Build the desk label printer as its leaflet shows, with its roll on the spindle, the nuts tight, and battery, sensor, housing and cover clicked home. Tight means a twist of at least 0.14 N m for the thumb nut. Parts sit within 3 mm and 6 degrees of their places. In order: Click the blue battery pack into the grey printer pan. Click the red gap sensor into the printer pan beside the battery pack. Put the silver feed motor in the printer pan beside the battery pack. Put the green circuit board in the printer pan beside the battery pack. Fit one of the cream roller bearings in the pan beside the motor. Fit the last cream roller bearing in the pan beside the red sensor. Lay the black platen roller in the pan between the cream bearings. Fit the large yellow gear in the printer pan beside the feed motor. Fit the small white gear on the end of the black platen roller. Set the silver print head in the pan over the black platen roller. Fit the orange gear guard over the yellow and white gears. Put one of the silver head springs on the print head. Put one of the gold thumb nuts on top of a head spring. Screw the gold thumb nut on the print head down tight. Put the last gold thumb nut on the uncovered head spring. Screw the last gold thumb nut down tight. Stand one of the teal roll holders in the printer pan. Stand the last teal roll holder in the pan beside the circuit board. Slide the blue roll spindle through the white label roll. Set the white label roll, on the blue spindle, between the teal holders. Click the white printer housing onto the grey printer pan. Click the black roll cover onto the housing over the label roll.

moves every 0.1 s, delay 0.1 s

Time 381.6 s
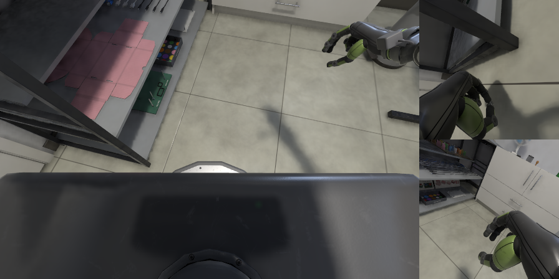C569 R589593354473593524492473596029t515525625i523569625m506569625r490540566l478539559e635546250 L399731276463592483543500410000t518466606i519446608m506456567r490458559l479460554e414618232 E500569

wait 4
L501500501
hold
hold
hold
R500499500 L500499500
R500497500e500497500 L500497500e500497501
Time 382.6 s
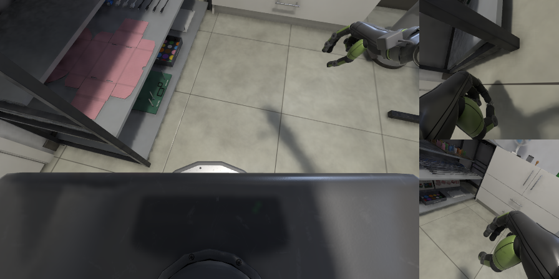C569 R589593354473593524492473596029t515525625i523569625m506569625r490540566l478539559e635546250 L399730276463591483543500410000t518466606i519446608m506456567r490458560l479460554e413618232 E500569

R499493501e500493500 L500494500e500494501
R499490501e500490500 L500491500e500491501
R499487501e500488500 L500488500e500488500
R500485500e500484500 L500484500e501484500
R500482500e500481500 L500481500e501481500
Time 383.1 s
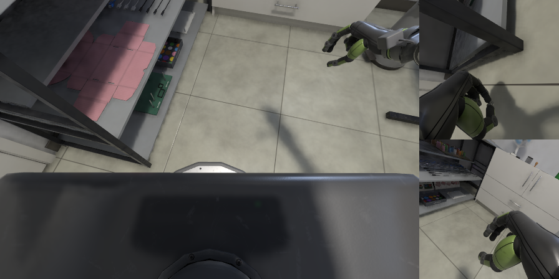C569 R589593354473593524492473596029t515525625i523569625m506569625r490540566l478539559e635546250 L399730276463591483543500410000t518466606i519446608m506456567r490458560l479460554e413618232 E500569

R500479501e500479500 L500479500e500479500
R500476501e500479500 L500476500e498478498
R499473501e500479499 L500473500e495476496
R499475500e500479499 L500475500e496477498
R500478500e500479500 L499479500e500479500
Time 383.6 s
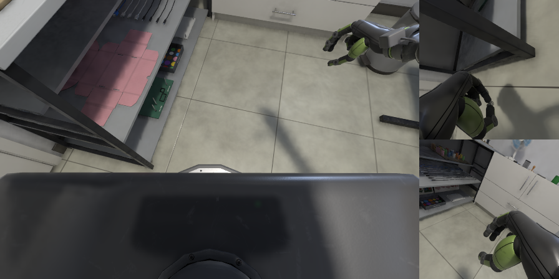C569 R589592354473593524492473596029t515525625i523569625m506569625r490540566l478539559e635545250 L399729276463592483543500410000t518466606i519446608m506456567r490458560l479460554e412616231 E500569

R500479501e500479500 L499480500e501480500
R499479501e500479500 L500479500e500480500
R499478501e500479500 L500479500e499479500
R499480501e500480500 L500480500e501480501
R500480501e500479500 L500480500e501480501
